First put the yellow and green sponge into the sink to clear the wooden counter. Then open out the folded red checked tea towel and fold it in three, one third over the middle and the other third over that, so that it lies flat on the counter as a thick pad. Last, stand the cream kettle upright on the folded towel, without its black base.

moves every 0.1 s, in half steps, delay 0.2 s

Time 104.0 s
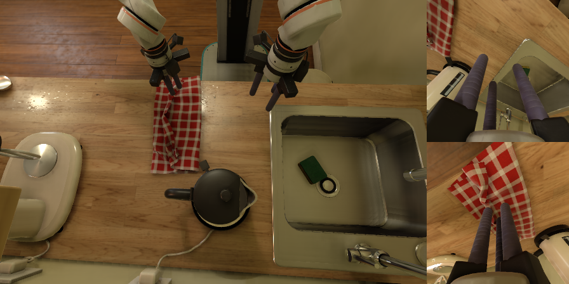C573 R468657343505599491597497525016e436540426 L540634324491599491577512562055e611549403

R515498500510524505500 L563500545509504489500e529496518
L521500519e502502499
L499500504503500497500e491502490
hold
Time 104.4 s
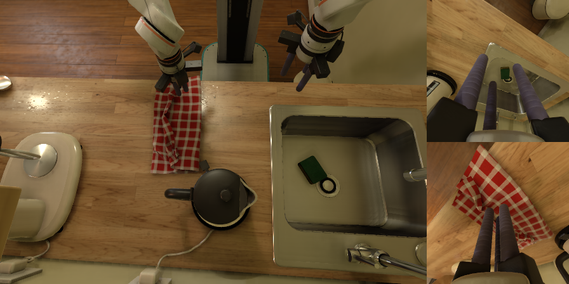C573 R472657342499600500600501503015e445540421 L557634336499600499581502559055e620547409

L501500502
hold
L505498503
L505500503
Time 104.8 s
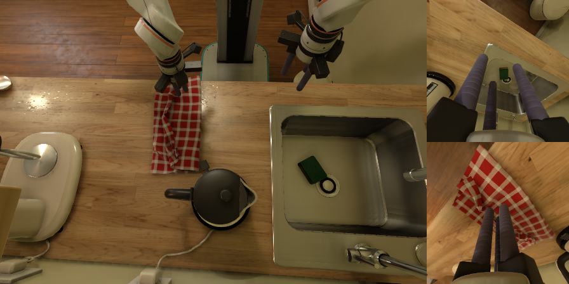C573 R472657342500600500600500503015e445540421 L556634336500600500581500559055e619547409

hold
hold
hold
R495522516500502500503
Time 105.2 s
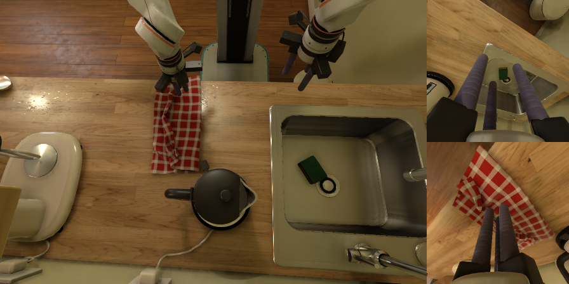C573 R472657342500600500600500503015e445540421 L557634336500600500581500559055e620547409

R488546529499506503503
R490558526499508504503e508514480
R495556516499506504495
R498546507
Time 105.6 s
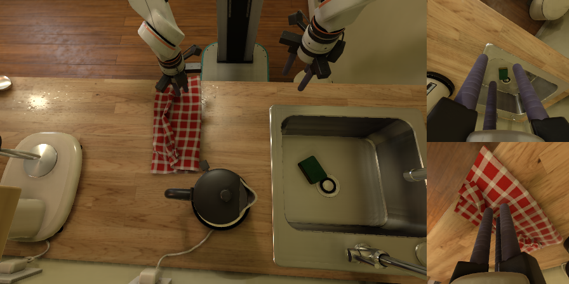C573 R470665346498600500600502499018e446541420 L557634336500600500581500559055e620547409

R499530503
R501518502
R499508503500500500515
R492502502
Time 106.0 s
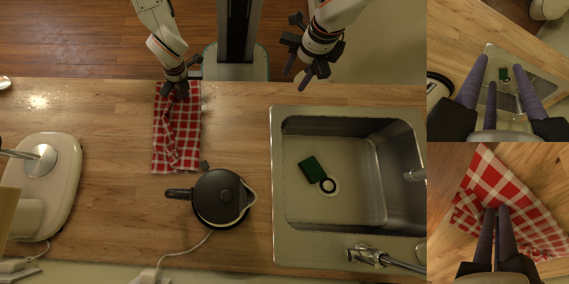C573 R470674347497600500600503498012e448543416 L557635336500600500581500559055e619547409

R486502502500500500528
R484502503
R484502503501500502516
R482502504
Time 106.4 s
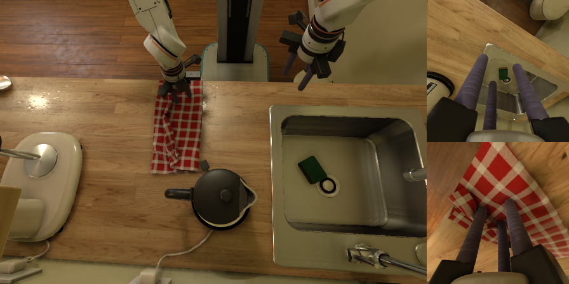C573 R468673347497600500600503498042e446543417 L557634336500600500581500559055e620547409

R482502504500500500516
R480502504
R480504504500500500516
R480502502
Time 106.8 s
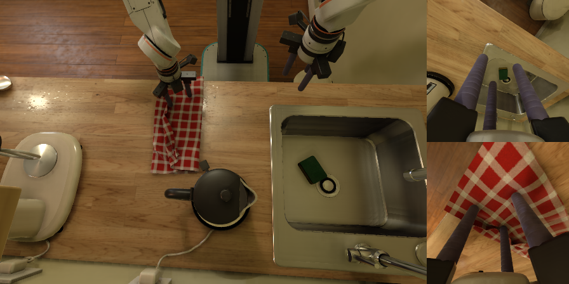C573 R464673347498600500600502498072e444544417 L557634336500600500581500559055e620547409

R482502504500500500516
R482502504
R482502504501500502515
R480502502501500502500
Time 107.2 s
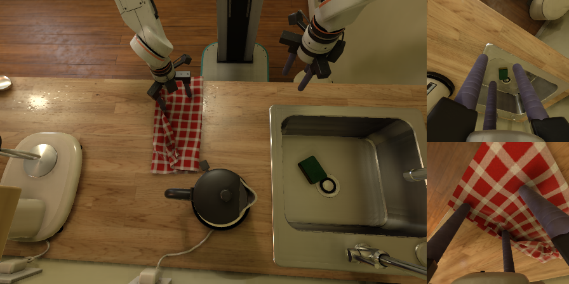C573 R460673347499600500600501498102e441544418 L557634336500600500581500559055e619547409

R482502504
R487502504
R492494502
R494456502e493490517
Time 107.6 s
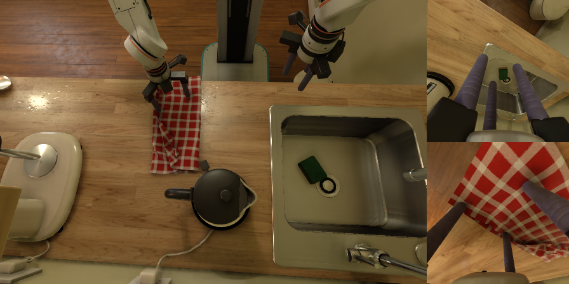C573 R457673347499600500600501498116e439544419 L557634336500600500581500559055e619547409

R499422503
R501440504
hold
hold
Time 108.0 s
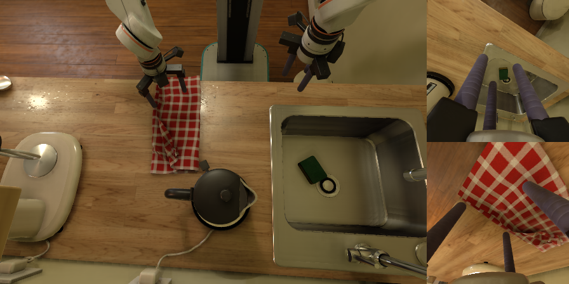C573 R456662347498600499600502498116e438540425 L557634336500600500581500559055e619547409

R500500500
R501498496500500500480
R513496462
R526494424500498500460
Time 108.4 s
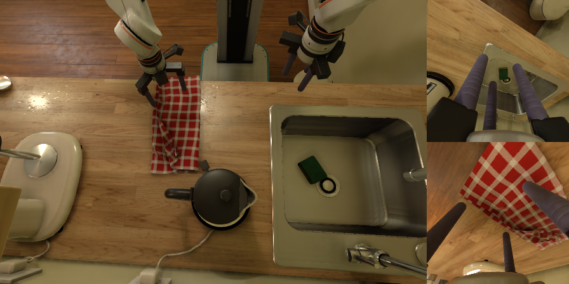C573 R456662346498600500600502498116e438540424 L557635335500600500581500559055e619547409

R533494405500498500466
R532498404500498500471
R531500406
R529500409498498501475e534566435 L499496504
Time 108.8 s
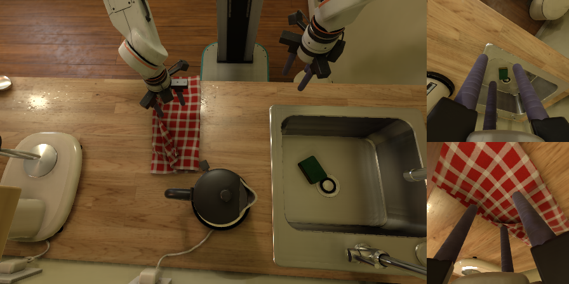C573 R463662327498600501600502499058e445549411 L557635336500600500581500559055e619547409

R529504413e534572436
R526508418498498501475e538576442
R526522424e540586443
R522540432
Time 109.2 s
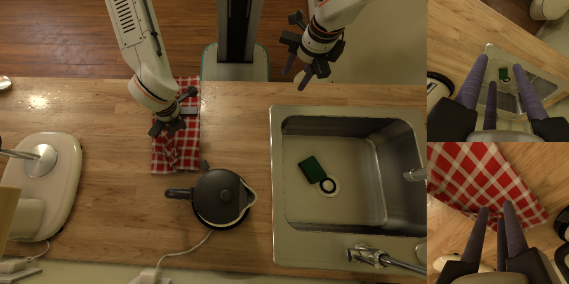C573 R469663307498600501600502500017e453564398 L557634336500600500581500559055e620546409

R514546453496498501500
R507536481
R499520498
R499510503
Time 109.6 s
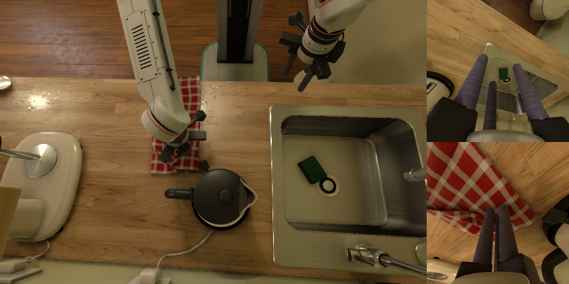C573 R473672296497600501600503501012e459578390 L557635335500600500581500559055e620546409

R495506504498500501515
R488504502
R482502502500500500530
R480502504
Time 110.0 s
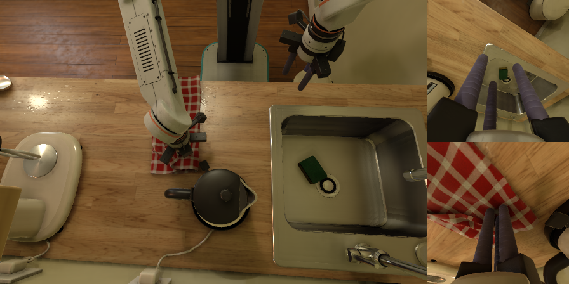C573 R472673296497600499600503502021e459579390 L557634336500600500581500559055e620546409

R482502504500500500515
R480502504
R482502504500500500515
R480502504
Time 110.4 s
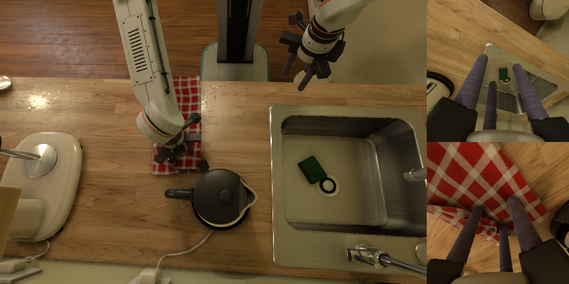C573 R468673296498600499600502502057e457579390 L557634336500600500581500559055e619547409

R480502504500500500516
R480502502
R482502502500500500516
R482502504
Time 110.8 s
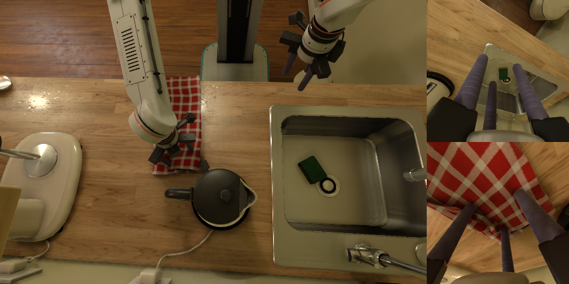C573 R465673296499600499600501502087e454579390 L557634336500600500581500559055e620547409

R482502504501500502516
R480502504501502502500
R484502503
R487500504
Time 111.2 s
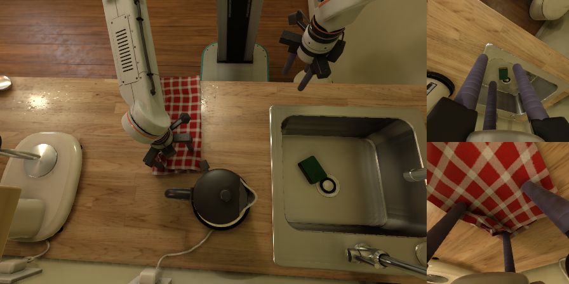C573 R461673296499600499600501501116e453579391 L557634336500600500581500559055e620547409

R493476504
R495434504
R499426504
R502460506
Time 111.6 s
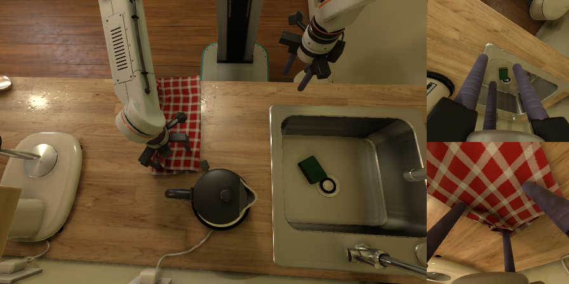C573 R459667296499600500600501501116e452576392 L557635335500600500581500559055e620547409

R501492504
hold
hold
hold
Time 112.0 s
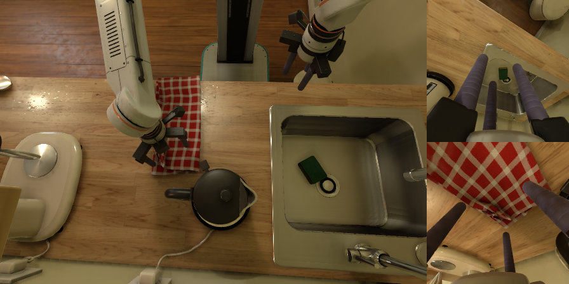C573 R459662296498600500600502501116e452574392 L557634336500600500581500559055e620547409

R499496504
hold
R499496504
hold
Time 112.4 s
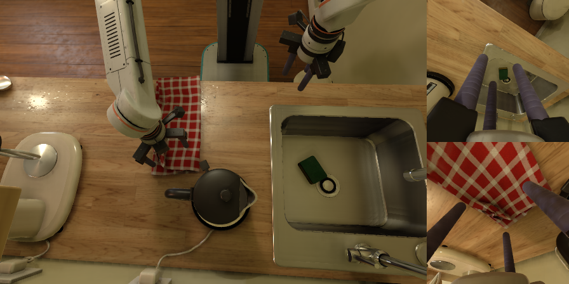C573 R459662296498600500600502501116e452574393 L557634336500600500581500559055e620546409

hold
hold
R508504499500502500474
R513508496500502500460
R515512495500504500460
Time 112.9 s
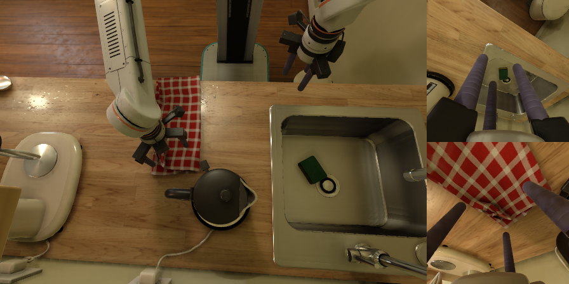C573 R459662296498600500600502501116e453575392 L557634336500600500581500559055e620546409

R513514496500504500460
R510516497500504500462
R506518500500504500460
R503520503499504503474
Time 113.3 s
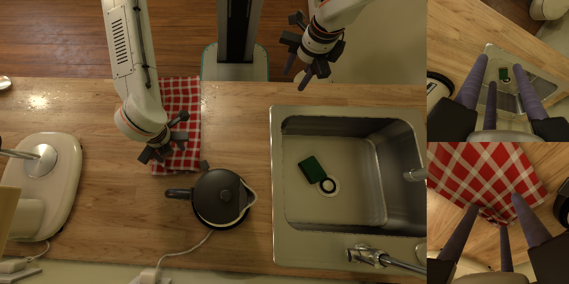C573 R463665294498600500600502498048e455578390 L557634336500600500581500559055e620546409

R501518502499504503500
R501520502
R501522504
R501518504
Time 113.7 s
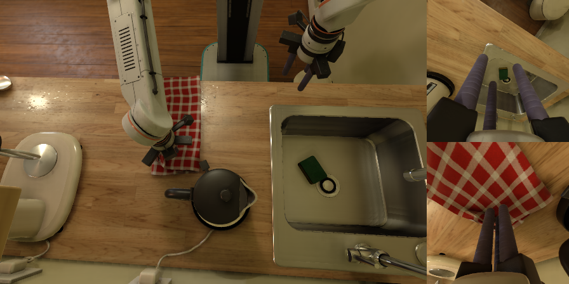C573 R463670294497600500600503495012e456581389 L557634336500600500581500559055e620546409

R499510503499502498515
R493502504
R485500505500500500529
R480500504
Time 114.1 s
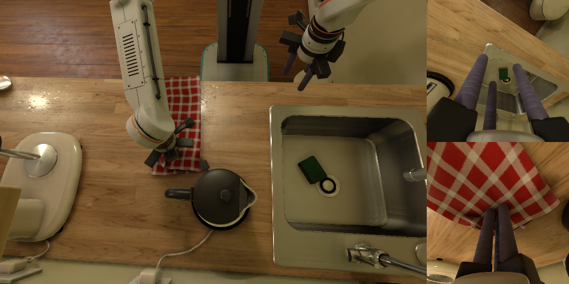C573 R463674294498600500600502494012e456582389 L557634336500600500581500559055e620546409

R482500504501500502525
R485500505
R485500505500500500516
R482500504
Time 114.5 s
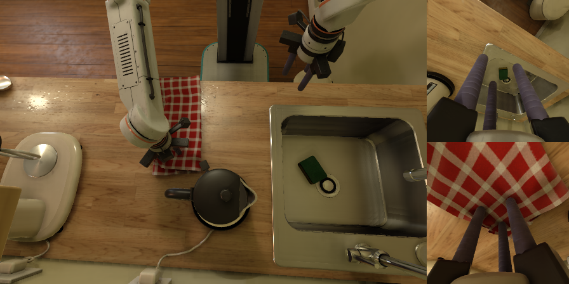C573 R460673294497600500600503494056e455582389 L557634336500600500581500559055e620546409

R482502504500500500516
R483502506
R483500506499500498515
R481500506
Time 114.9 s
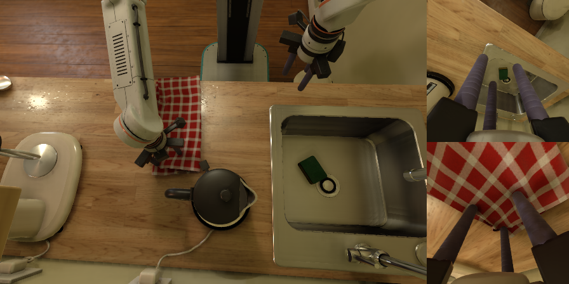C573 R456673294498600500600502494086e452582390 L557634336500600500581500559055e620546409

R485500505
R489500504
R493494504
R495464504e496500501
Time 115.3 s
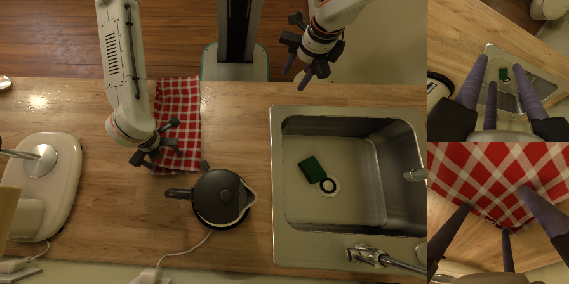C573 R453673295499600500600501494100e450582390 L557634336500600500581500559055e620546409

R499438503e497490505
R499452504
R501482504
hold
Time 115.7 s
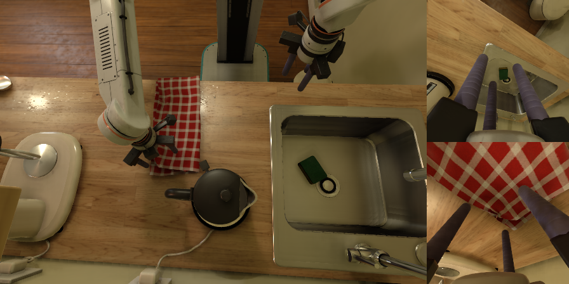C573 R452665294499600500600501494100e449578392 L557634336500600500581500559055e620546409

hold
hold
hold
R512494530
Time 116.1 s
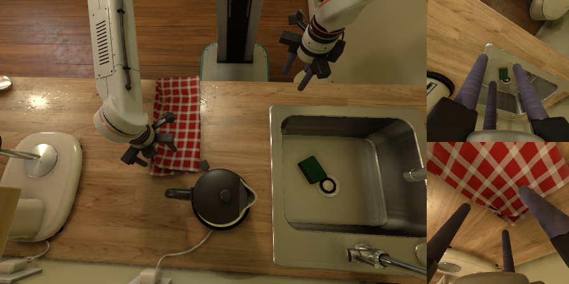C573 R452665294498600500600502494100e449579391 L557634336500600500581500559055e620546409

R523494553
R528492562
R533496569499500498500
R535502575
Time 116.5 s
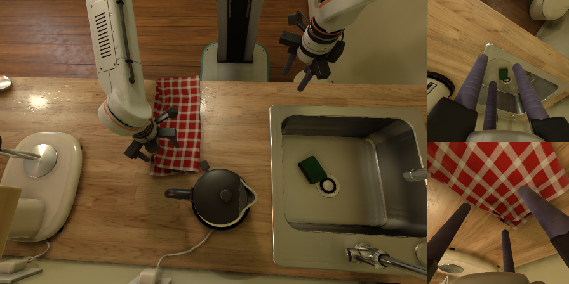C573 R455664302498600500600502494100e448567397 L557634336500600500581500559055e620546409

R535516577501500497500
R537528574
R525532551e498494507
R511528520
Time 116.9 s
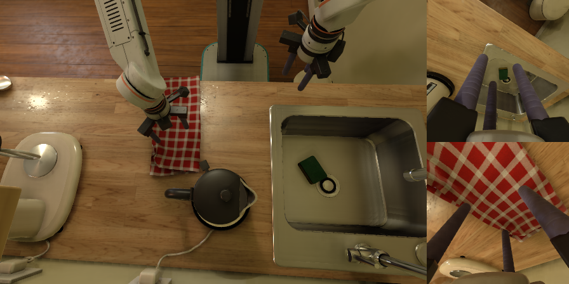C573 R463667318500600499600500494100e447555405 L557634336500600500581500559055e619546409

R501522504
R498514501
R491506497500502500500
R481500487500504500500
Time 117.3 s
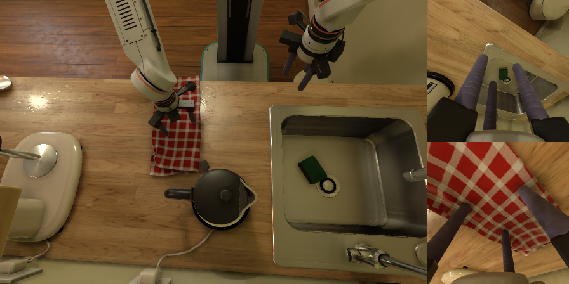C573 R465673322500600500600500494100e446557404 L557634336500600500581500559055e619547409

R476498483500506500500
R473498481500506500500
R476500483500506500500
R479500486
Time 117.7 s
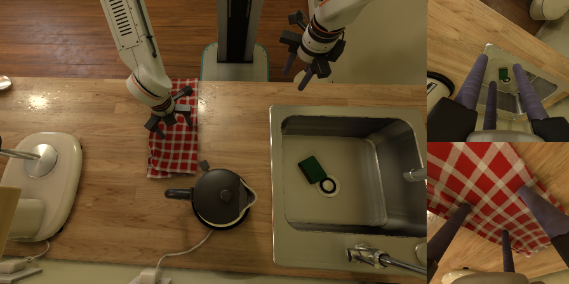C573 R461673319500600500600500491100e445560403 L557634336500600500581500559055e619547409

R484498490498504501500
R490498495
R493490498
R496476501500500500500
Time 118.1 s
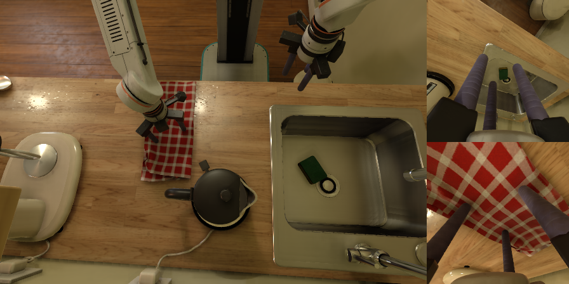C573 R457673315500600500599500487100e444562402 L557634336500600500581500559055e619547409

R490458514
R478442530
R471432539
R469434540e472468538
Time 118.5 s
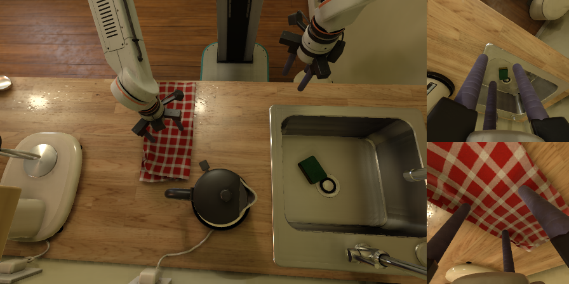C573 R454667317500600500599500487100e442556406 L557634336500600500581500559055e619547409

R481456525
R492484509
hold
hold
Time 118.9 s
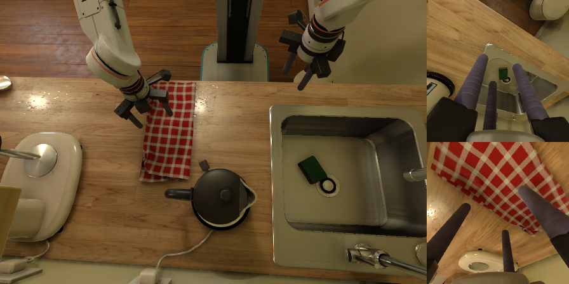C573 R449656323500600499599500487100e438551413 L557634336500600500581500559055e619547409

hold
hold
R511476494491520486497
R521456481480540471494
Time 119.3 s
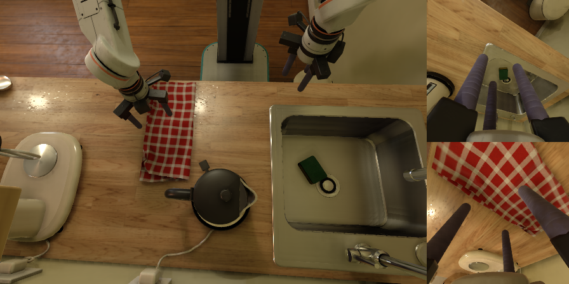C573 R449656323500600500599500487100e438551413 L557634336500600500581500559055e619547409

R524450471476548466500
R526454469478548465497
R526458462478548465500
R526462458478546465497
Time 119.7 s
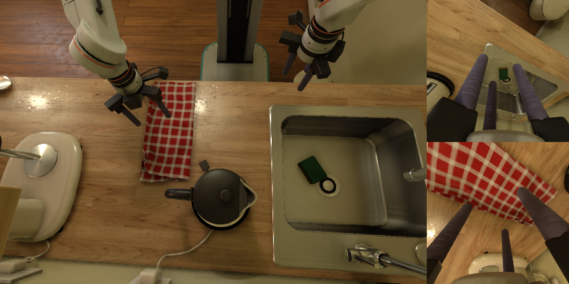C573 R454648318518597483589477461091e431547420 L557634336500600500581500559055e619547409

R527464453476546466500
R527468453476548466497
R526472452476548466500
R523476448477546468497
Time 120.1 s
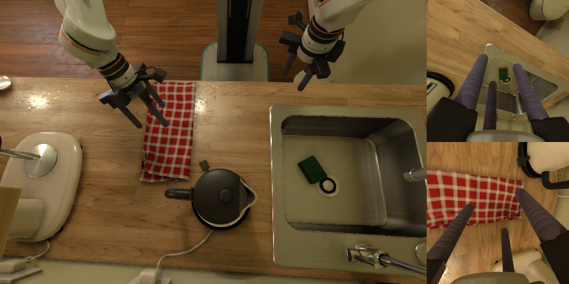C573 R459640308532585459560448439085e427546425 L557634336500600500581500559055e619547409

R523478446477546468500
R523482448476548466497
R521486449476548466500
R521486447475548468497
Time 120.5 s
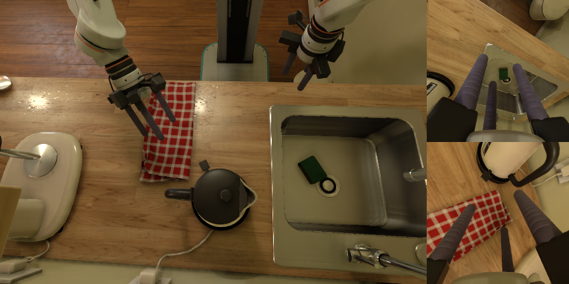C573 R464635296532568434520427435079e427546424 L557634336500600500581500559055e619547409

R521488447475548468500
R519490450474548466496e519530454
R518494450476548466500
R517494455478544469500
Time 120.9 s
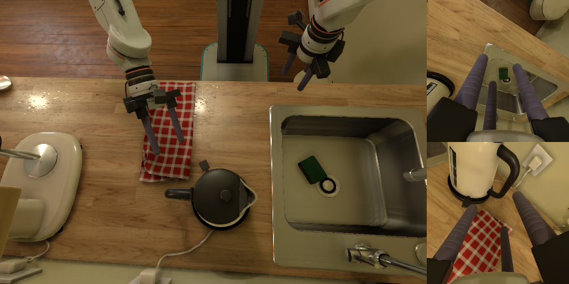C573 R468632284519548414477417449072e431550417 L557634336500600500581500559055e619547409

R510496474486526482500
hold
R501498504498502501500
hold
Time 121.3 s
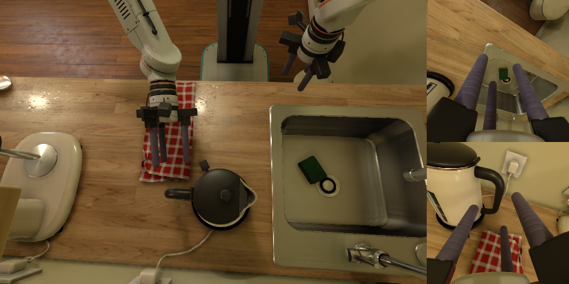C573 R471632275503535406451419468072e435554411 L557635335500600500581500559055e619546409

hold
hold
hold
R502498499
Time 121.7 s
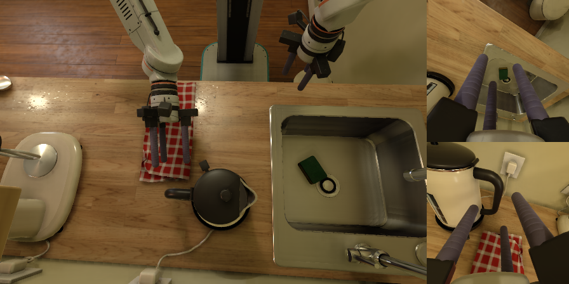C573 R471632276503534406451419469072e436554410 L557634336500600500581500559055e619547409

hold
hold
R501498502
hold
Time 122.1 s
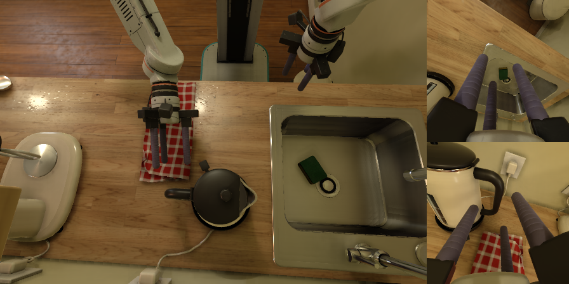C573 R471632275503534406451419469072e436554410 L557634336500600500581500559055e619547409

hold
R495508466500500500495
R491520432
R494526428
R499522439
R501514451
